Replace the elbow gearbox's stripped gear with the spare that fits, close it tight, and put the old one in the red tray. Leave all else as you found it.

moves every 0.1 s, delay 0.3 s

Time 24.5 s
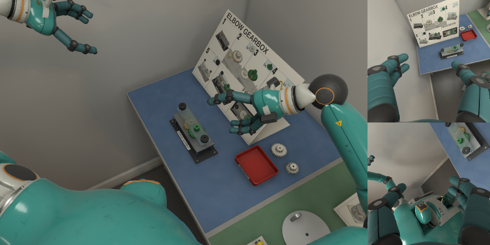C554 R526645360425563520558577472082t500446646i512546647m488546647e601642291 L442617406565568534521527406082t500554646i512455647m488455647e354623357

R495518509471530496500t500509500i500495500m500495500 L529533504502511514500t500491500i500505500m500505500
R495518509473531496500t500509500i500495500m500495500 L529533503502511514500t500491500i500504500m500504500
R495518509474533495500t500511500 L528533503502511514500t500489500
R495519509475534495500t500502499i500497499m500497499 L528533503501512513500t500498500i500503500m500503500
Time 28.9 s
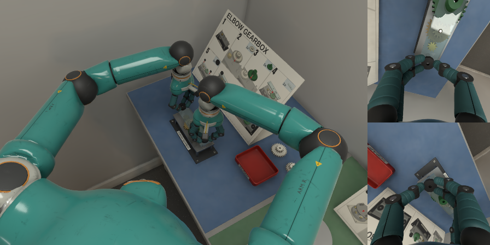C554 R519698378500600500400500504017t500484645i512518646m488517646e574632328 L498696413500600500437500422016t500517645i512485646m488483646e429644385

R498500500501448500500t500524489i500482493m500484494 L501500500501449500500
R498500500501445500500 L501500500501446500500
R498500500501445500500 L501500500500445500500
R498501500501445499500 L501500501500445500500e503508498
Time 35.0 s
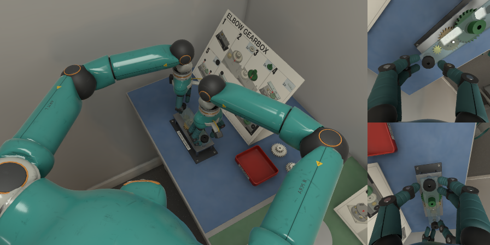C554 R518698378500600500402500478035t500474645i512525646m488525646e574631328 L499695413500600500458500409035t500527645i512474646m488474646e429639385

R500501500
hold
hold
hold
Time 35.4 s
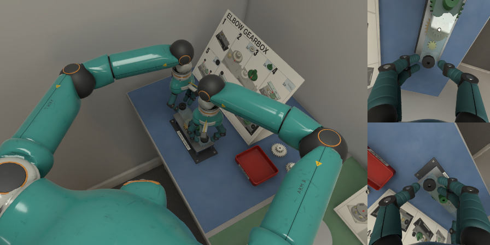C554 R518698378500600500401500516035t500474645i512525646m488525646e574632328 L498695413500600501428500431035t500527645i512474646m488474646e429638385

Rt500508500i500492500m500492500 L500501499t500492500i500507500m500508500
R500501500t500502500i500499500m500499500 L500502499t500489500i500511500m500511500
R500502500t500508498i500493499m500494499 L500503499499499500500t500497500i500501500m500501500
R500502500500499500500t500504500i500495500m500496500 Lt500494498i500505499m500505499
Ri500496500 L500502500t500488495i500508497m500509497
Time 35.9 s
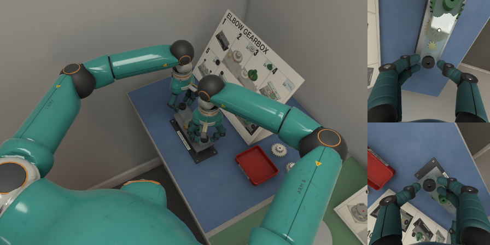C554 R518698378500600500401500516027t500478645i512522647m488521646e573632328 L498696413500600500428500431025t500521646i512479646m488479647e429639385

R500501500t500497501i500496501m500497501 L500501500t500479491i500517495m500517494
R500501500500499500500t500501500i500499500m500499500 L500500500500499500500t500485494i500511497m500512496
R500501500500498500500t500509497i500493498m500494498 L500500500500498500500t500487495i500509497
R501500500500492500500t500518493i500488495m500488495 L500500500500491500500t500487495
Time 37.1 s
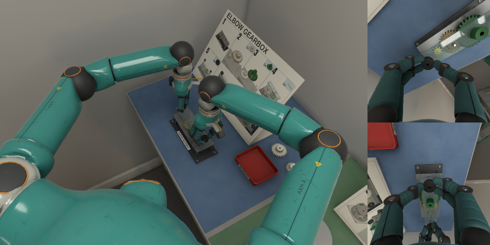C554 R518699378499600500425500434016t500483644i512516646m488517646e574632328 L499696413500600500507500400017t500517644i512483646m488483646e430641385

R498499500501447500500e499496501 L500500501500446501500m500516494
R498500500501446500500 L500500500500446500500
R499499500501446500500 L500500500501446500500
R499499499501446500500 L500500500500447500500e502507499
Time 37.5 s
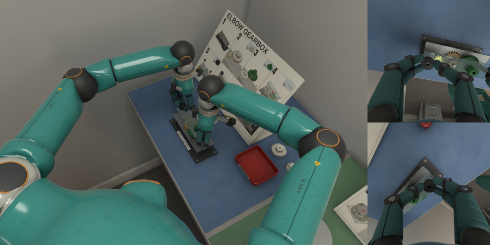C554 R518698379500600500494500400016t500483645i512515646m488516646e573631328 L499696413500600500576500435016t500517645i512484646m488483646e430642385

R499499499501447500500 L500500500500447500500
R499499499501447500500 L499500500500446500500
R499499499502446500500 L499500500500446501500
R499499499502446500500 L499500500500446501500
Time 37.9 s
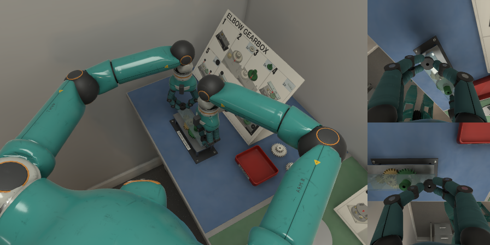C554 R518698379500600500567500426016t500483645i512515646m488516646e573631328 L499696413500600500600500509016t500517645i512484646m488483646e431644384

R499499499501446500500 L499500500501447501500
R500499499501446499500 L499500499501447500500
R500499499501447500500 L500500499500447500500
R500499499501447500500 L500500499500446500500e502508498
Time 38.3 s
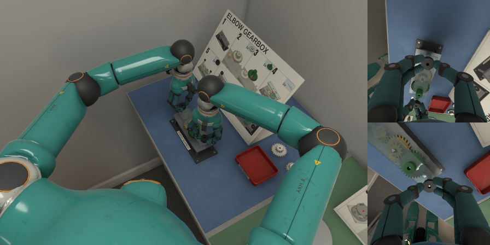C554 R518698378500600500600500496016t500483645i512515646m488516646e573631328 L499696414500600500563500578016t500517645i512484646m488483646e431646384

R501499499501447500500 L500500499500446500500
R501499499501446500500e501496499 L500500499500446500500
R501499499501446500500 L500500499500447500500
R501499499501446500500 L500500499500447500500
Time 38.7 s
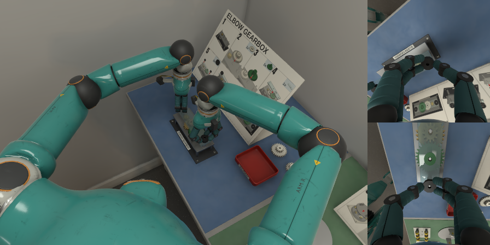C554 R518698378500600500573500568016t500483645i512515646m488516646e573631328 L498696414500600500489500599016t500517645i512484646m488483646e431648383

R501499500501446499500 L500500499500446501500
R501499500501447499500 L500500499500446501500
R501499500501450500500 L500500499501450500500
R501499500501468500500 L500500499501469500500
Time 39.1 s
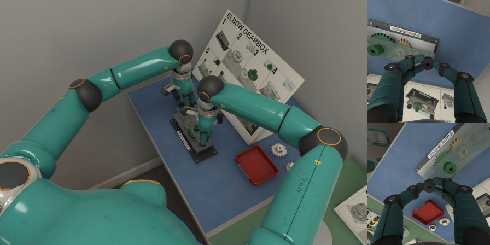C554 R518698378500600500501500600016t500483645i512515646m488516646e573631328 L498696414500600499421500562016t500517645i512484646m488483646e432651383

L501500500500488500500e503505498
hold
hold
hold
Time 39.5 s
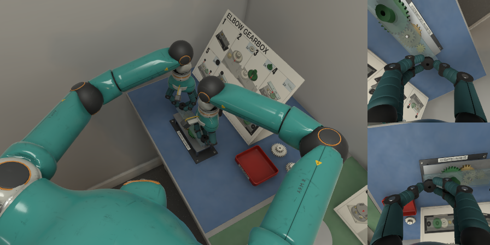C554 R518698378500600500455500589016t500483645i512515646m488517646e574631328 L498696413500600500402500518016t500517645i512484646m488483646e432653382

hold
Rt500510496i500493497m500492497 L500500500500501500500t500490496i500507497m500508497
Rt500501500i500499500m500499500 Lt500499500i500501500m500501500
Rt500498500i500501500m500501500 L500499500t500502500i500499500m500499500
R501498500500502500500t500497500i500502500m500503500 L500498500500502500500t500503500i500497500m500497500
R501497500499509500500t500497500i500503500m500504500 L500498500500509500500t500503500i500496500m500496500
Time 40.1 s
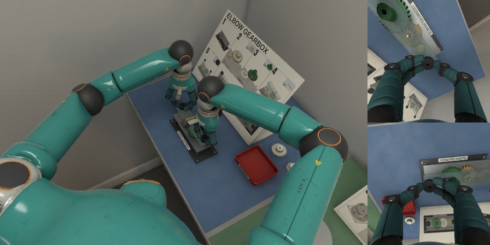C554 R518698378500600500455500590017t500482645i512516646m488517646e573631328 L498696413500600500402500518017t500517645i512484646m488483646e432653382

R500497500499518500500t500494500i500507500m500507500 L500498501500518500500t500506500i500493500m500493500
R499499500500533501500i500508499 L501499501500533500500t500506500m500494500
R499500500500546501500i500507500 L501500500500546500500
R499500500499552500500t500498500i500503500 L500500500500552500500
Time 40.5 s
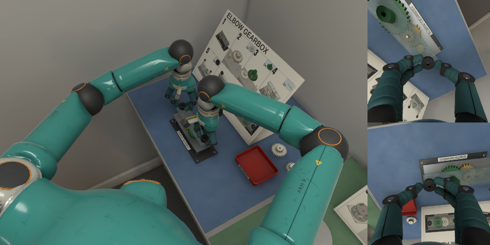C554 R518697378500600500464500593024t500479645i512520647m488520646e573630328 L498695413500600500404500527024t500521645i512480646m488479646e432652382

R499500500499553500500e499497501 L500499501499553500500i500499500
R499500500499554501500t500499500 L500499501499554500500
R500500500499554501500 L501500500500554499500
R500500500499554501500 L501500500500554499500
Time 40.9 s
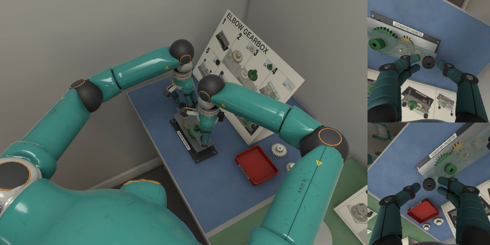C554 R518697378500600500530500595035t500474645i512526646m488525646e573630328 L498695413500600500442500581034t500526645i512475646m488474646e432649383

R499500501499554500500 L501500500500554500500
R499500501499553500500 L501500500500553500500
R500500501499553500500 L501500500500553500500
R500500500499554501500 L501499499499554500500
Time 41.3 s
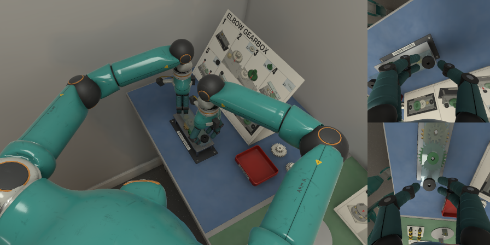C554 R518697378500600500590500545035t500473645i512526646m488526646e573630328 L499695414500600500518500598035t500526645i512475646m488474646e431646384

R500500500499554501500 L500500499499554500500e500499500
R501500501499554500500 L500500499499553499500
R500500501499553500500 L500500499500553499500
R500500501499553500500e500497500 L500500500500554500500
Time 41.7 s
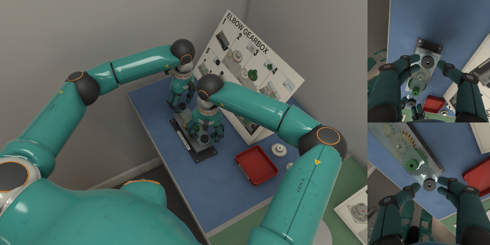C554 R517697378500600500594500467035t500473645i512526646m488526646e573631328 L499695413500600500583500556035t500526645i512475646m488474646e431644384

R501500500499554500500 L500500500500554500500
R501499500499554500500 L500500499500554500500
R501500500499553501500 L499500499500554500500
R501500500499554501500 L499500500499553500500
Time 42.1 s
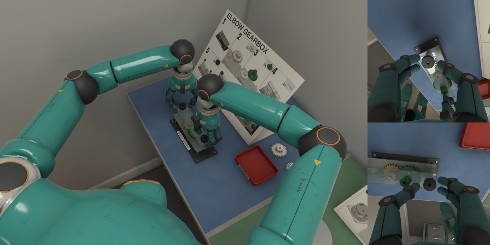C554 R518697379500600500543500410035t500473645i512526646m488526646e573630328 L499695413500600500598500479035t500526645i512475646m488474646e431643385

R501500499499554500500 L500500500499553499500
R500500499499553500500 L500499499499554499500
R500500500499553500500 L499499500500554500500
R500500500499554501500 L499500500500554500500
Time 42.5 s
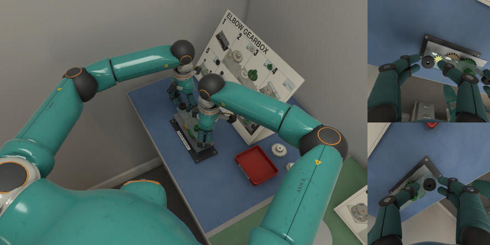C554 R518697379500600500465500406035t500473645i512526646m488526646e573630328 L499695413500600500554500416035t500526645i512475646m488474646e430641385

R500500499499554501500 L499500500500553500500
R500500499499554500500 L499500500499553500500
R500500499499550500500e500496500 L500500500499550500500
R500500500499531500500 L500500500500532500500
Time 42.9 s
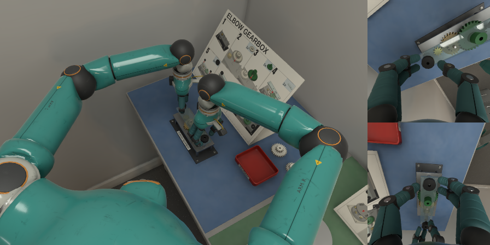C554 R518697378499600500408500460035t500473645i512526646m488526646e574631328 L499695413500600500477500403035t500526645i512475646m488474646e429639385

R501500500500512500500 L500500500500512500500
hold
R500500500 L500500500
Rt500504500i500497500m500497500 Lt500497500i500503500m500504500
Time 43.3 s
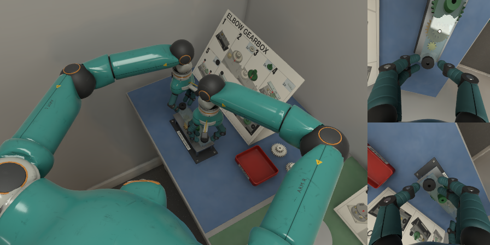C554 R518697378500600500401500516035t500473645i512526646m488526646e573630328 L498695413500600500428500431035t500526645i512475646m488474646e429638385

R500501500t500511500i500489500m500489500 L500501500t500489500i500511500m500512500
R500502500500499500500t500508500i500492500m500492500 Lt500495499i500503499m500504499
R500503499t500505499i500496499m500496499 L500502500500499500500t500499500i500501500m500502500
R500502500499499500500t500511496i500492497m500491497 L500502500t500500501i500500501m500501500
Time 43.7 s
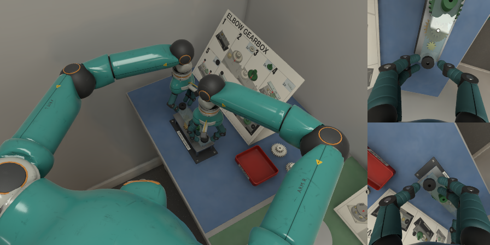C554 R518697378500600500401500517029t500477645i512523646m488523646e574630328 L498695413500600500427500431029t500523645i512478646m488477647e429638385

R500502500t500517492i500487495m500486495 L500502500500499499500t500491498i500507499m500507499
R500501500500499500500t500518492m500485495 Lt500483494i500514496m500514496
Rt500518492i500487496m500485495 L500500501500499500500t500482492i500514495m500514495
R500501500500498500500 L500500500500498500500
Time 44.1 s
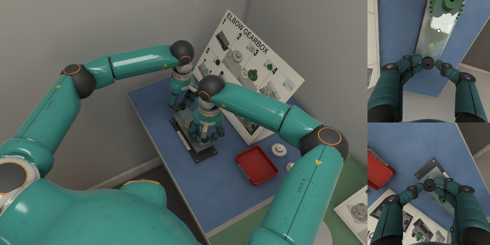C554 R518698378500600499401500516018t500482644i512517645m488518646e573630328 L498696413500600500428500430022t500520645i512481647m488481646e429639385

R500501500500491500500 L500499500500492500500t500483493i500512496m500513495
R500500500500482500500 L500499500500482500500e501504499
R500500500501467500500 L501499500500467500500t500486494i500510496m500511496
R499501500501454500500t500515494i500490496m500488496 L501499500501454500500t500487495i500510497
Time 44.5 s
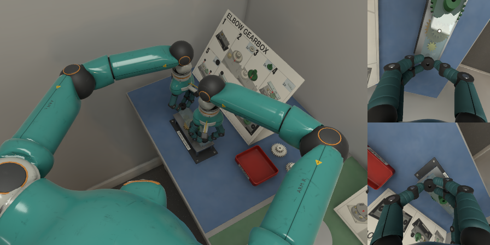C554 R518698378500600500400500510017t500483644i512516645m488517646e573630328 L498696413500600500432500427017t500518645i512483646m488483646e429639385

R499501500501448500500t500512495i500492497m500490497 L501499500501448501500
R499500500501446499500 L501499500500446500500t500485494i500511496m500512496
R499500500501446499500t500515494i500490497m500488496 L501499501500446500500t500483493i500513495m500513495
R499501500501446500500t500517493i500489496m500487495 L500499500500446500500t500482493m500514495
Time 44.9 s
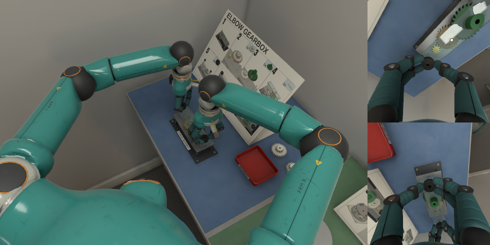C554 R518698378499600500413499451017t500483644i512516645m488517646e573630328 L499696413500600500487500401018t500518645i512483646m488483646e430641385

R499501500501446500500t500518492i500488495m500486495 L500499500500446500500t500480491i500514494m500516494
R499500500501446500500 L500500501500447500500
R499500500501447499500 L500499501500447500500t500486495i500510497m500512496
R499500499501447500500 L500499500500446500500t500487495m500511496e502506499
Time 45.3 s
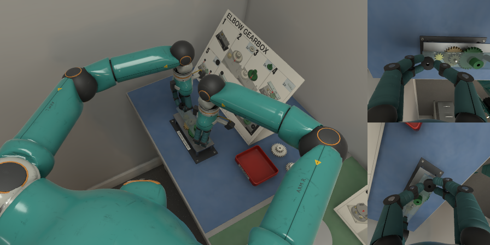C554 R518698378499600500475500403017t500482644i512516645m488517646e573631328 L499696413500600500562500422017t500517645i512483646m488483646e430642385

R499500499501446500500 L500499500500446501500
R499500499501446500500 L500500500500446501500t500484494i500512496m500513496
R499500499501446500500 L500500500501447500500t500486494i500511496m500512496
R499500499501446500500 L500499500501446500500i500510496m500511496
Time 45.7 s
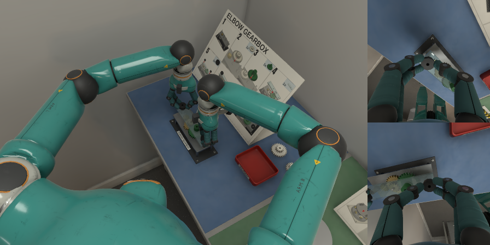C554 R518698378500600499551500414017t500482644i512516645m488517646e573631328 L499696413500600499599500489018t500518645i512483646m488483646e431644384

R499500499502447500500 L500499500500446500500
R499500499502447500500 L500500500500446500500t500485494i500511496m500512495
R500500499501446500500e501497500 L500499500500447500500t500487495i500510497m500512496
R500500499501446500500 L500499500500447500500t500486494i500511496
